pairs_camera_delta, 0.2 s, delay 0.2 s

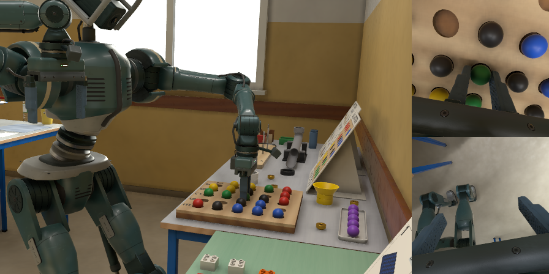R -318 -47 959, -4 98 17, -59 12 -80, 110. L 115 172 1325, -3 98 17, -28 16 -95, 29. Base. Camera 431, 4 -98 -17

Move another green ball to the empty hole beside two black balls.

R: position x=+0 y=+0 z=+0 | L: position x=+0 y=-5 z=-2 rotation rx=+0.0 ry=+0.0 rz=+0.1 grip=-29
